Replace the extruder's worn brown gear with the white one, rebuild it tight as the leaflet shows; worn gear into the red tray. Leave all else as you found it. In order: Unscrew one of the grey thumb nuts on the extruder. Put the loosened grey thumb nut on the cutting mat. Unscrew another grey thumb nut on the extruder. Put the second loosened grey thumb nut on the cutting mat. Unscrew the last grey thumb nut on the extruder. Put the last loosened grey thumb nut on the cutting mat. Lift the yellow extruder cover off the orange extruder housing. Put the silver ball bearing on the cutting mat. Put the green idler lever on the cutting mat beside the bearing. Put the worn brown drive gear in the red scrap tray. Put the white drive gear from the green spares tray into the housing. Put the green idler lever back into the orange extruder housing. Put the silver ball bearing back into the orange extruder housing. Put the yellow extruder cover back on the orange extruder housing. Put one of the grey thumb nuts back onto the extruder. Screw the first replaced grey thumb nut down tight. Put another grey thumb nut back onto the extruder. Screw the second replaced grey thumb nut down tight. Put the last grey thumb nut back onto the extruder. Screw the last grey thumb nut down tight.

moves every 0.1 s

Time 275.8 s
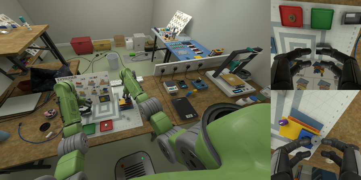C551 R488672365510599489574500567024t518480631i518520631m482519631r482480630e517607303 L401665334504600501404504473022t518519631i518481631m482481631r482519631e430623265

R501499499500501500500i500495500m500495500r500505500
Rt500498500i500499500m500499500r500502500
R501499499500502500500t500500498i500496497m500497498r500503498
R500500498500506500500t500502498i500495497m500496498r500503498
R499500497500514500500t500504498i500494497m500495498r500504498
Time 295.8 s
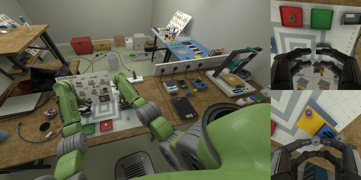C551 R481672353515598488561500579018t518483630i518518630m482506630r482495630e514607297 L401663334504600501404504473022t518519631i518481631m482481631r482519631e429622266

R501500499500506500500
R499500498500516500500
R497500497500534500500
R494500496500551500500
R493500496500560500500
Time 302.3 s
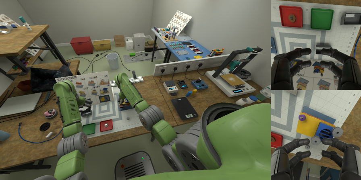C551 R480672353507599492575500566028t519478631i518522631m482522631r482478631e517611293 L401664334504600501404504473022t518519631i518481631m482481631r482519631e430622265

R505500502500463500500
hold
R501499499500498500500
hold
Rt500503500i500497500m500497500r500503500
Rt500505500i500495500m500495500r500505500
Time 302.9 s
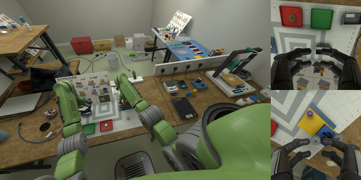C551 R481672353509599493559500581026t519480631i518521631m482521631r482479631e517610293 L401664334504600501404504473022t518519631i518481631m482481631r482519631e430622265

R501499499500501500500i500495500m500495500r500505500
Rt500503500i500495500m500495500r500505500
Rt500499499i500498499m500499499r500502499
R501500499500501500500t500502498i500495497m500496498r500504497
R500500499500502500500
R500499498500506500500t500504498i500494497m500496498r500504498
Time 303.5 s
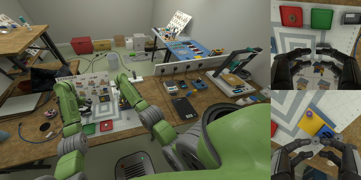C551 R481672354509599493561500580020t519482630i518518630m482514629r482486629e517610293 L401664334504600501404504473022t518519631i518481631m482481631r482519631e429622265

R499499497500514500500t500504499i500494498m500497499
R497500496500533500500
R495500495500551500500i500493498m500498500r500502500
R493500495500559500500i500492497r500502500
R492500496500561500500t500504498i500491496m500498499r500503499
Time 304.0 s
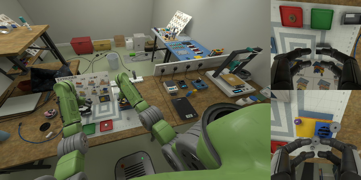C551 R478672352503599489597500525019t519483630i518518631m482511628r482490628e517613294 L401664334503600501404504473022t518519631i518481631m482481631r482519631e429622265

R492500498500562500500
R492500500500562500500t500505497i500489495m500497498r500503499
R493500502500561501500t500506497i500488494m500497498r500503499
R493500504500561501500m500497499
R495500505500561500500
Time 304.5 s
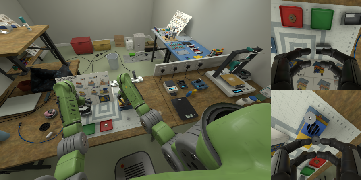C551 R474672354491599493565500424019t519483630i518518631m482508626r482493627e519622293 L401664334503600501404504473022t518519631i518481631m482481631r482519631e429622265

R496500506500562500500
R498500507500562501500
R499500508500562501500t500505497i500490495m500501500r500499500
R501500508500562500500t500504498i500491496m500502501r500498501
R503500507500561500500i500492496
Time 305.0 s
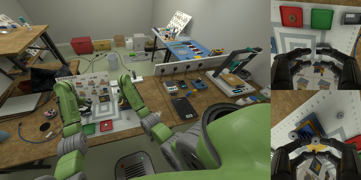C551 R473672358489599505460500409019t519482630i518517631m482508627r482492627e519628291 L401664334503600501404504473022t518519631i518481631m482481631r482519631e429622265

R505500506501561500500
R506500505501562500500i500491496
R508500504500562500500t500505498m500499500r500501500
R509500502500561500500i500490495m500499499r500501499
R509500500501561500500t500506497m500498499r500502499
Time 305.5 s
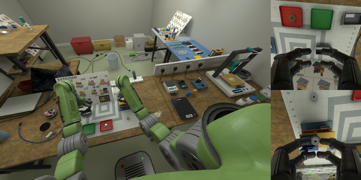C551 R477672361500599512400500496019t519482630i518517631m482509627r482492627e518631291 L401664334503600501404504473022t518519631i518481631m482481631r482519631e429622266

R509500498501562500500t500506498r500501499
R509500496500562500500
R508500494500562500500
R507500493500562499500t500505498m500501500
R505500492500561499500i500491495m500501501r500499501
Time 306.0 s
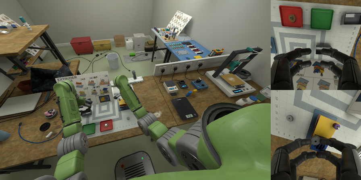C551 R481672358511599506453500588019t519482630i518517631m482508627r482493627e516631293 L401664334504600501404504473022t518519631i518481631m482481631r482519631e430622265

R503500491500561500500
R502500491500557500500t500504498m500501501
R501500494500537500500r500499500
Ri500492496
Ri500491496
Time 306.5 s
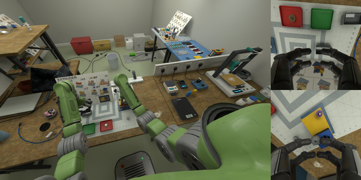C551 R481672355512599496528500596019t519482630i518517631m482509627r482492627e515630295 L401664334503600501404504473022t518519631i518481631m482481631r482519631e430622265

Rt500505498i500490495m500499499r500501499
Rt500504498i500492496
R502500499500493500500t500501500i500497499m500499500r500501500
R502500501500484500500t500499500i500501500m500501501r500499501
R502500503500466500500t500498500m500502501r500498501
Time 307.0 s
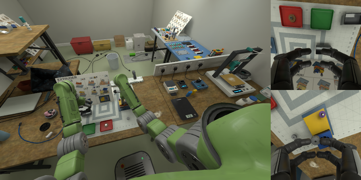C551 R481672356513599498512501599020t519482630i518517630m482509627r482492627e515630295 L401664334504600501404504473022t518519631i518481631m482481631r482519631e430622265

R501499505501448500500t500497500i500503500m500503500r500497500e502498495
R499498507501440500500t500497500i500503500m500504500r500496500
R497498507500439500500t500495500i500506500m500508501r500492501
R495498506500439500500t500498500i500504500m500509502r500490502
R494499504500438500500i500501500m500508502r500491502
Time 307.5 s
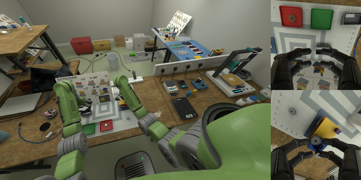C551 R479672360508599510418501557031t519477630i518523631m482517629r482483629e516630292 L401664334504600501404504473022t518519631i518481631m482481631r482519631e429622265

R493499503501438500500t500501500m500505502r500494502
R493500501501439500500
R493499499500439501500m500502501
R493499497500439500500
R493499495500439500500
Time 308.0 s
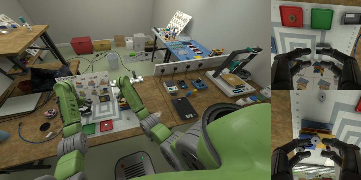C551 R475672360494599512413500451029t519477630i518522631m482522630r482479630e519630290 L401664334504600501404504473022t518519631i518481631m482481631r482519631e429622265

R494500494500439500500
R496500493500439500500
R497499492500439500500
R499499491500438500500
R501499490500438500500
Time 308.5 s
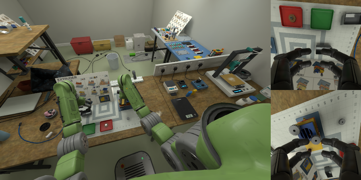C551 R473672356487599499506500400029t519477630i518522631m482522630r482478630e520627291 L401664334504600501404504473022t518519631i518481631m482481631r482519631e430622265

R503499490500438501500
R504499491500439501500
R506499493500439500500
R507499494500439500500e495479506
R508499496500438500500
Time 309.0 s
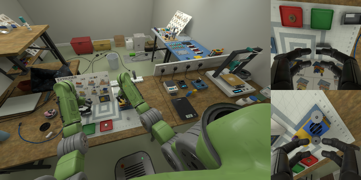C551 R475672352495599488592500461029t519477630i518522631m482522630r482478630e518619294 L401664334504600501404504473022t518519631i518481631m482481631r482519631e429622265

R509500497500438500500
R509499499501438500500
R510500500500438500500
R509500502500439500500
R507499504500443500500
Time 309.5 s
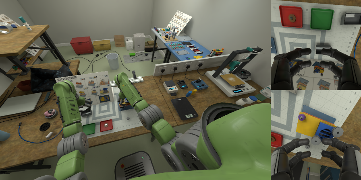C551 R480672353508599490575500566029t519477630i518522631m482522631r482478630e517611294 L401664334504600501404504473022t518519631i518481631m482481631r482519631e430622265

R505499503500463500500
hold
R501500499501498500500
hold
hold
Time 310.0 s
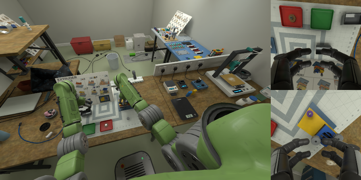C551 R481672354511599493559500581029t519477630i518522631m482522630r482478630e516609293 L401664334504600501404504473022t518519631i518481631m482481631r482519631e430622265

Rt500503500i500497500m500497500r500502500
R501499499500501500500t500506500i500495500m500495500r500504500
Ri500495500
Ri500495500m500495500r500504500
R501500499500501500500t500497500i500499500m500496500r500504500
R501500499500502500500t500499500i500497499m500498499r500502500
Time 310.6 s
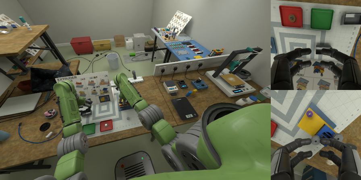C551 R481672354511599492560500580020t519482630i518518631m482516631r482483630e516609293 L401664334504600501404504473022t518519631i518481631m482481631r482519631e430622265

R500500498500506500500t500502498i500495497m500497497r500503498
R499499497500514500500t500503499m500497498
R497499496500533500500t500504499i500494498m500496499r500504499
R495499495500551500500i500493498
R493500495500559500500r500502500
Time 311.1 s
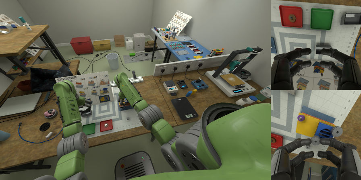C551 R479672352506599488589500545019t519482630i518517631m482511628r482488629e517611294 L401664334503600501404504473022t518519631i518481631m482481631r482519631e429622265

R492500497500561501500i500492497
R492500498499562501500
R492500500499562500500i500491496m500499500r500501500
R493501502499562500500
R493501503500561500500
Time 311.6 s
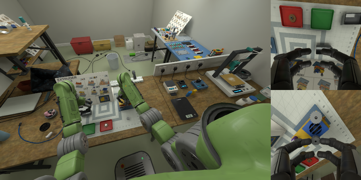C551 R474672353492599489580500440018t519483630i518517631m482510628r482489629e518620294 L401664334503600501404504473022t518519631i518481631m482481631r482519631e429622265

R495501505500561500500t500504499i500490495m500499499r500502499
R496500506500561501500
R498500507500561501500
R499501507500562500500
R501501507500562500500
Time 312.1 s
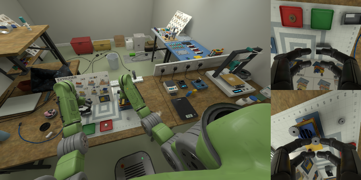C551 R473672357486599503481500402018t519483630i518517631m482509627r482490628e520628291 L401664334503600501404504473022t518519631i518481631m482481631r482519631e429622265

R503501507500561500500
R505501506500561500500
R506501505501562500500
R507501504501562500500
R508501502501562500500
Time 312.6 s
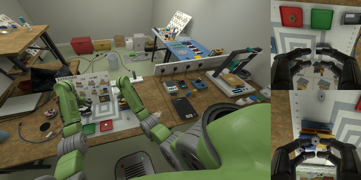C551 R476672361497599514403500474018t519482630i518517631m482509627r482491628e519632290 L401664334503600501404504473022t518519631i518481631m482481631r482519631e429622266

R509501500501561500500
R509501498500561500500
R508501496500562500500
R508501495501562500500
R507501493501562499500
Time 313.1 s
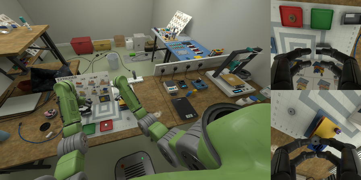C551 R480672359511599510434500575018t519482630i518516631m482509627r482491628e516631292 L401664334503600501404504473022t518519631i518481631m482481631r482519631e429622265

R505501492500562499500
R503501491500562500500
R502501491500557500500
R501501494500537499500
hold
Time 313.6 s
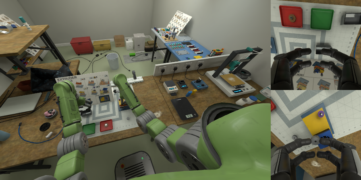C551 R481672355514599496526500597018t519482630i518516631m482509627r482491628e514630296 L401664334503600501404504473022t518519631i518481631m482481631r482519631e429622265

hold
hold
R502501499500493500500t500503499i500493496
R502501501500484500500t500501500i500497499
R502500503500465499500t500499500i500501500m500501500r500499500e501498496
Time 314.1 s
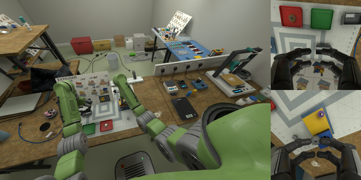C551 R481672356514599497519500598018t519482630i518516631m482509627r482491628e514630295 L401664334504600501404504473022t518519631i518481631m482481631r482519631e430622265

R502500505500448499500t500498500i500502500m500502500r500498500
R499500506500439500500t500497500i500503500m500503500r500497500
R497499507500437500500t500497500i500503500m500503500r500497500
R496499506500438500500t500495500i500505500m500508501r500492501
R495499504501438500500t500498500i500503500m500509502r500492502
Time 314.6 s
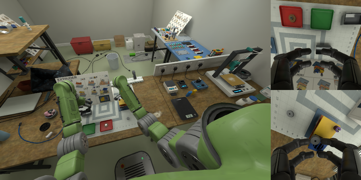C551 R480672360510599511425500566026t519478630i518520631m482513628r482486628e516631291 L401664334504600501404504473022t518519631i518481631m482481631r482519631e430622265

R493499503501438500500m500508502r500492502
R493499501501439500500m500505502
R493499499500439500500r500497501
R493500497500439500500
R494499496500439500500
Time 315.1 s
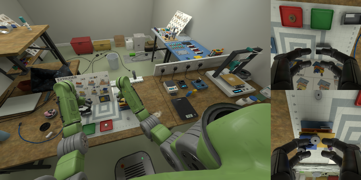C551 R475672360494599514408500461029t519477630i518522631m482521630r482479630e519631289 L401664334504600501404504473022t518519631i518481631m482481631r482519631e429622265

R494499494500439500500i500500499
R496499493500439500500
R497500491500438500500
R499500491500438501500
R501499491500439501500e499484507
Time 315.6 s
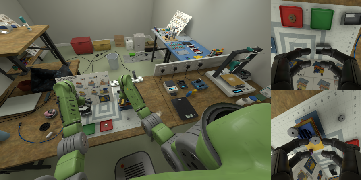C551 R472672356485599500495500400029t519477630i518522630m482521630r482478630e520628291 L401664334504600501404504473022t518519631i518481631m482481631r482519631e429622265

R503499491500439500500
R505499491501439500500
R506499493500438500500
R507499494500438500500
R508499496500438500500
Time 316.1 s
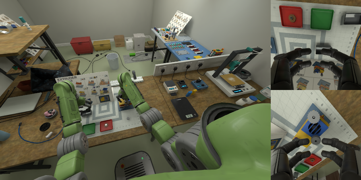C551 R475672352493599486588500452029t519477630i518522630m482521630r482478630e518618294 L401664334503600501404504473022t518519631i518481631m482481631r482519631e429622265

R509500497500439500500
R509499499500439500500
R509499501500439500500
R508499503500438500500
R507500503500442500500
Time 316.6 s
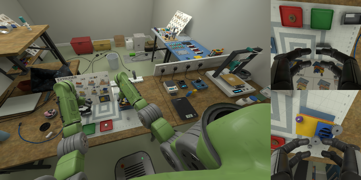C551 R479672353509599487582500557029t519477630i518522630m482521630r482478630e516610295 L401664334504600501404504473022t518519631i518481631m482481631r482519631e430622265

R505500502500463500500
hold
hold
hold
Rt499505500i500495500m500495500r500505500
hold
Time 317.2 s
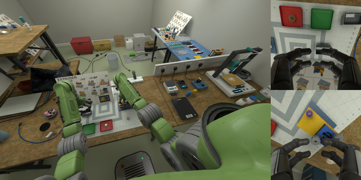C551 R481672354513599490559500580027t519478630i518521630m482521630r482479630e515608295 L401664334504600501404504473022t518519631i518481631m482481631r482519631e430622265

hold
Rt500503500i500495500m500496500r500505500
R501499498500501500500t500499500i500498500m500499500r500501500
R501499498500502500500t500501499i500495498m500496498r500504498
R500500498500506500500i500495497
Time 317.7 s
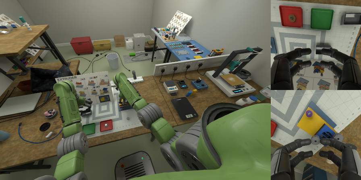C551 R481672353513599490561500580020t518482630i518518631m482515630r482485630e516608295 L401664334504600501404504473022t518519631i518481631m482481631r482519631e430622265

R499500497500514500500t500503499i500493497m500495498r500505498
R497500496500533500500
R495500495500551500500t500503499
R493500495500560500500
R493500496500561500500
